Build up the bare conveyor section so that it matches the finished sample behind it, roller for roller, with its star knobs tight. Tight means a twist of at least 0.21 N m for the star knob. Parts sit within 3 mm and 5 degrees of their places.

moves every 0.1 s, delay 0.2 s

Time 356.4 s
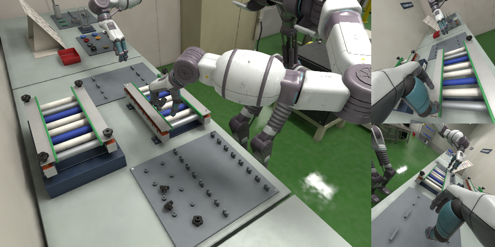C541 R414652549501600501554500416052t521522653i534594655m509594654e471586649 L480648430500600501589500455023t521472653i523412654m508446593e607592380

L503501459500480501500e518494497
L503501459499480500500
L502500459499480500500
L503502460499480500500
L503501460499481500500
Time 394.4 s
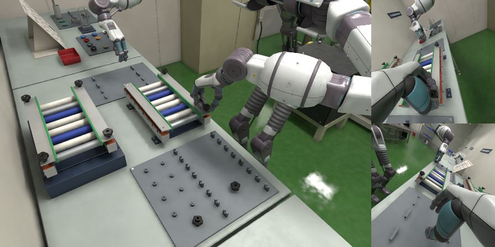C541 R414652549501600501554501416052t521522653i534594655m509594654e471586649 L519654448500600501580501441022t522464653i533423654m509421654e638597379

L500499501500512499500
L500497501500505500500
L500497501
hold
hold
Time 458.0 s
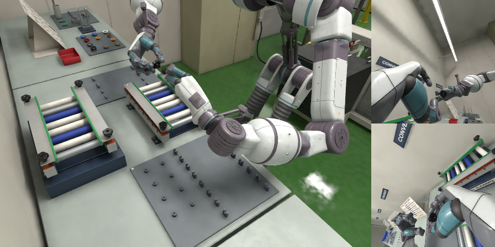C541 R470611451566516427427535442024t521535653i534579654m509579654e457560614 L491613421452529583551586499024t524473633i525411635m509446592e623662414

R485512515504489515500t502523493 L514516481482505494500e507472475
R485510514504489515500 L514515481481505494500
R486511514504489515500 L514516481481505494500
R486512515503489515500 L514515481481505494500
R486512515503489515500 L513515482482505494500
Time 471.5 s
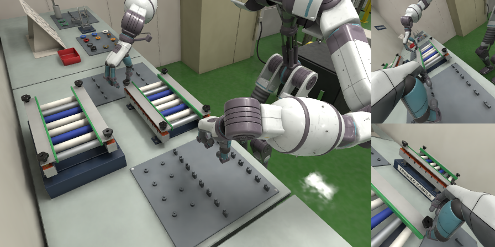C541 R427656494501600501431501428045t519521654i533587655m509587655e460584626 L521651384500600500556500417024t524473633i525411635m509446592e634623387

R507501486499495500500t505511499
R502500485499495500500t503512499
R497500486500494500500t500511498
R493500488500494500500t497510498
R489501492500494500500t495508498
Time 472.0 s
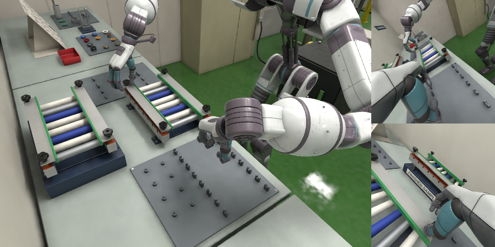C541 R431656488500600501439501421039t528527654i533587655m509587655e459585623 L521651384500600500556500417024t524473633i525411635m509446592e635623387

R488500497500494500500t494506499
R487500502500494500500t492502500e500495501
R489501507499495500500t491498501
R492502510499494500500t491495501
R497503513500494499500t492492501
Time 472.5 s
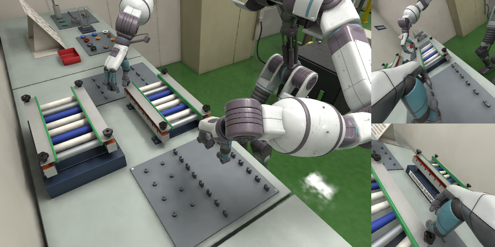C541 R426655485500600501447501415027t526539652i533587655m509587655e457584620 L521651383500600500556500417024t524473633i525411635m509446592e635623387

R501503514500494500500t494487502
R505503514500494500500t497484503
R511503512500494499500t500482503
R515503507500494499500t504482503
R517503502500494499500t508486502
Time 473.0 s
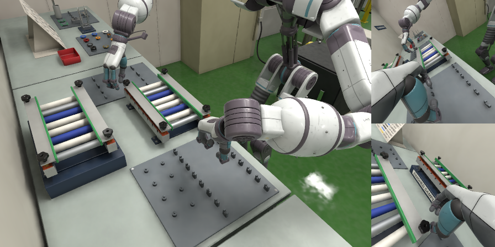C541 R425655491500600500456500410029t514537652i533587655m509587655e459583625 L521651384500600500556500417024t524473633i525411635m509446592e634623387

R516502497500495500500t510493501
R515501493501495500500t509499500
R512501490501494500500t506503500
R508501487500494499500t504506500e496497489
R503501486500495499500t501507500
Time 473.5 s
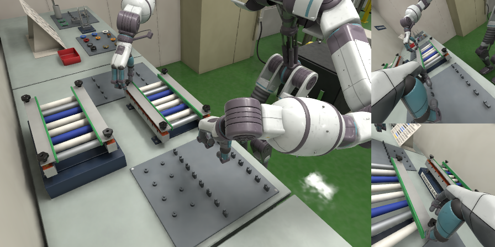C541 R433656491500600501465501406047t522519654i533587655m509587655e460583627 L521651384500600500556500417024t524473633i525411635m509446592e635623387

R498500485500495500500t500509499
R493501486500494500500t498508499
R488500490499494500500t497508499
R484500496499494500500t495507499
R482501504500494500500t493504499
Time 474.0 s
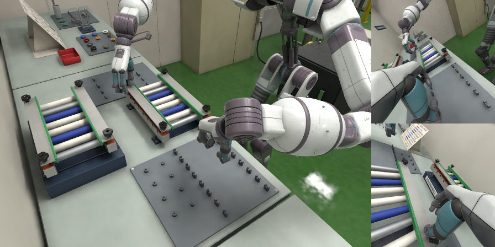C541 R433656484501600501475502403039t527527654i533587655m509587655e458583620 L521651384500600500556500417024t524473633i525411635m509446592e635623387

R485501510500494500500t491501500
R489502514500494500500t493497500
R494502518500495500500t494492501
R500501519500495500500t497490502
R507501518500494500500t499487503
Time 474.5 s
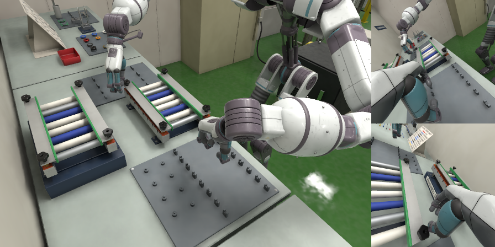C541 R426656486501600501485501401027t519539651i533587655m509587655e457584619 L521651384500600500556500417024t524473633i525411635m509446592e635623387

R513502515500494500500t503485503
R517501510500495500500t506489502e503497510
R520501504500495500500t507494501
R518500497500494499500t506499500
R515499491500494499500t504502500
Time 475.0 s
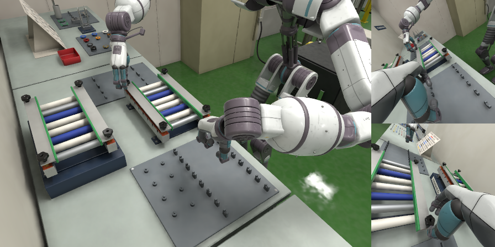C541 R431656493500600501494501400043t518524654i533587655m509587655e460584626 L521651384500600500556500417024t524473633i525411635m509446592e634623387

R511500488500495500500t501505499
R508500485500495500500t503509499
R503500482500494499500t505514499
R498499480500494499500t507520499
R493499481500495499500t506527498
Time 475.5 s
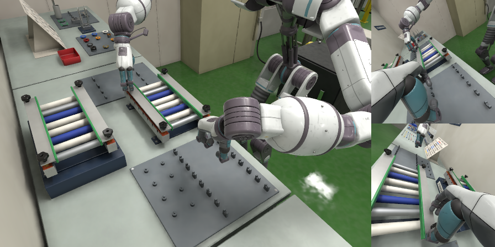C541 R437656489500600501505501400054t517513654i533587655m509587655e459585624 L520651384500600500556500417024t524473633i525411635m509446592e634623387

R488500485499495500500t501531496
R483500492499494500500t495532495
R481499499499494501500t493526495
R485501508500494500500t494504499e500500499
R490500514500494500500t495490502e501499504
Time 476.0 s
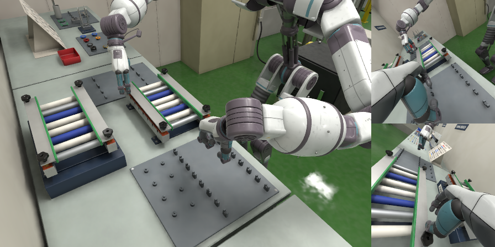C541 R433656483501600501514501401026t526540651i533587655m509587655e457587615 L521651383500600500556500417024t524473633i525411635m509446592e635623387

R495499517500495500500t496486503
R499501519t499485503
R504503521t501481504
R511503521t504480504
R513503521t507475505
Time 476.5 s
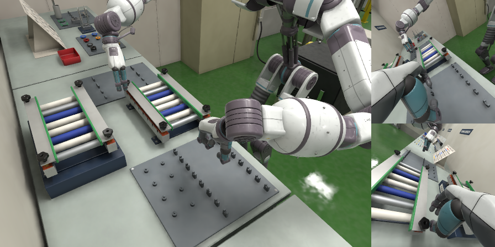C541 R429656489500600501522500402023t517544650i533587655m509587655e457587618 L521651383500600500556500417024t524473633i525411635m509446592e635623387

Rt511472506
Rt514483503
R501500500t502503500
Rt498510499
Rt497511499
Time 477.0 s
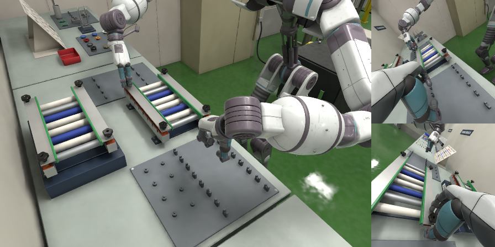C541 R432656496501600501522501402049t525517655i533587655m509587655e459587625 L521651385500600500556500417024t524473633i525411635m509446592e634623387

hold
Rt499503499
hold
R500500500500497500500
R500500499500490500500
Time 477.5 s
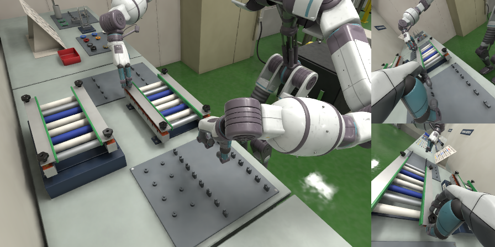C541 R432656495501600501522501402037t521529653i533587655m509587655e459587625 L521651384500600500556500417024t524473633i525411635m509446592e635623387

R500500499500484500500e496502488
R499499500500482500500
R499498501500482500500
R500499500500482499500
R500500500500485499500
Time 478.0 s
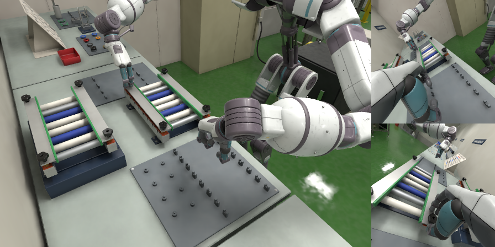C541 R432656495500600501543500410037t521530653i533587655m509587655e458588621 L521651384500600500556500417024t524473633i525411635m509446592e635623387

R499500500500492500500
hold
hold
R501500500t500502500i500496499m500496499
Rt500506500i500494499m500494499
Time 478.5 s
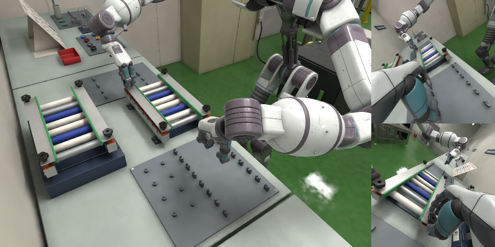C541 R432656495501600500557500418037t521530653i533587655m509587655e457590616 L521651384500600500556500417024t524473633i525411635m509446592e635623387

Rt500509500i500495500
Rt500500501i500496500m500495500
Rt500498500i500496500m500496500
Rt500505499i500499500m500499500
Rt502519495i499494498m500495497
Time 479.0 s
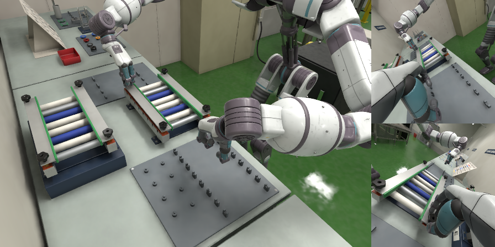C541 R432656495501600500557500418027t521533654i533580654m509580654e457590616 L521651384500600500556500417024t524473633i525411635m509446592e634623387

Rt502523494i499493498m500494497
R500500500500506500500
R500500499501521500500t502523493i499492497m500491497e504492517
R501499499500533500500t503526492i499489497m499489496
R500499499500538500500t505529490i498488496m499487495
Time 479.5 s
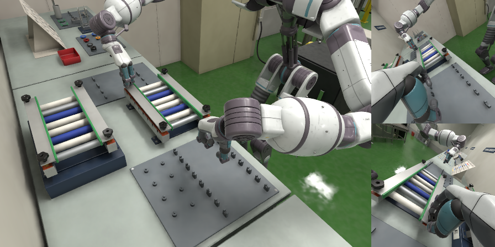C541 R432656496501600501552500415023t521536653i533578654m509579654e457590617 L521651384500600500556500417024t524473633i525411635m509446592e634623387

R499499499499537501500t509533488i498488496m499485494e508486524
R499499499499535501500t511534487i497487495m499484493
R499499499499531501500t511533488i497488496
R499499499499520500500t512531489i497489496m499485494
Rt513530490m499486494
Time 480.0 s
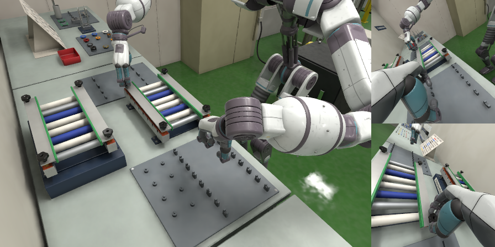C541 R432656495501600501492501400021t515537652i534576653m509580654e460584628 L521651384500600500556500417024t524473633i525411635m509446592e635622387

Rt514528491i498491497
Rt515527491i498492497m499487494
Rt511520494i498494498m500490496
Rt503507499i499498499m500497499
Rt499500500i499500500m500500501
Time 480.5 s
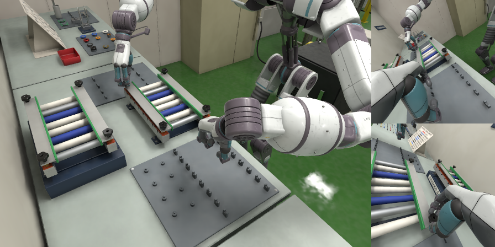C541 R432656495501600500481501402021t515536652i534576653m508580654e461583630 L521651384500600500556500417024t524473633i525411635m509446592e635623387

Rt499500500i500501500m500501500
Rt501500500
R499500501501501500500i500501500m500501500
Rt501498499i500502500m500503500
Rt502494499i500506500m500506500
Rt505495500i500508500
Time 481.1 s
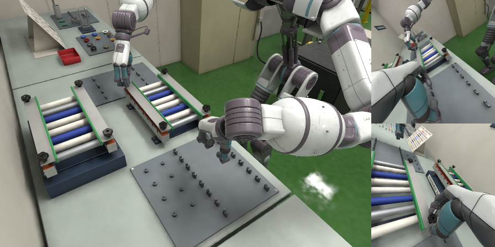C541 R432656495501600501480501402026t515533653i534579654m509582654e461583630 L521651384500600500556500417024t524473633i525411635m509446592e635623387

Rt505498501m500502500
Ri500502501
hold
Rt501501500
hold
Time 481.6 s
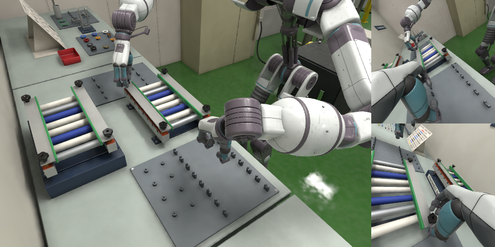C541 R432656495501600501479501402037t520529653i534587654m509587654e461583630 L521651384500600500556500417024t524473633i525411635m509446592e635623387

Rt501500500
R500498500t501500500
R500485500
R500471500500499500500e500487503
R500462505500494500500e501484505
R500461510500489500500
R498463513500485500500
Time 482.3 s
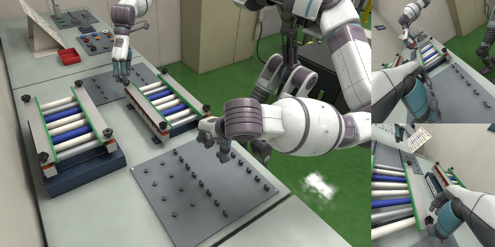C541 R432648496501600501481501402036t521530653i534586655m509586654e461580630 L521651384500600500556500417024t524473633i525411635m509446592e635623387

R498468514500483500500
R498473514500483499500
R498476513500485499500
R499480510501488499500
R500484508501490500500e500494500
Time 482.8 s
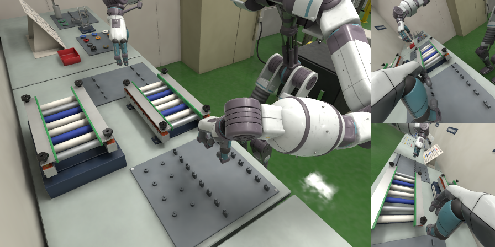C541 R431631502500600500508500400036t521530653i534586655m509586654e462576634 L521651384500600500556500417024t524473633i525411635m509446592e635623387

R500489505501493500500
R499493504500495499500
R499497502
hold
hold
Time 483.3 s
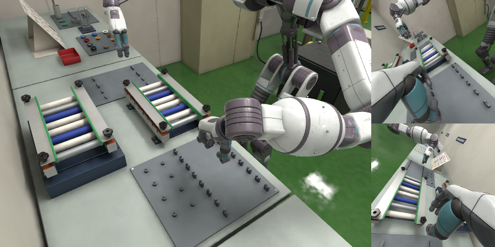C541 R431625506501600501521500402036t521530653i534586655m509586654e462575634 L521651384500600500556500417024t524473633i525411635m509446592e635623387

hold
hold
hold
hold
hold
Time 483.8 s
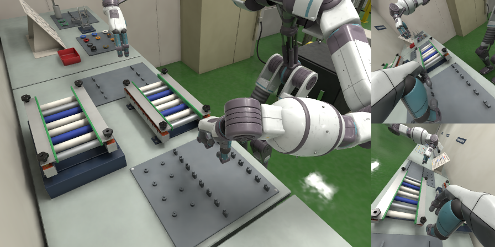C541 R431625506501600501521501402036t521530653i534586655m509586654e462575634 L521651384500600500556500417024t524473633i525411635m509446592e635623387

hold
hold
hold
hold
hold
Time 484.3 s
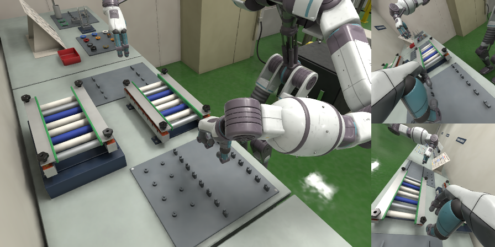C541 R431625506501600501521501402036t521530653i534586655m509586654e462575634 L521651384500600500556500417024t524473633i525411635m509446592e635623387

done
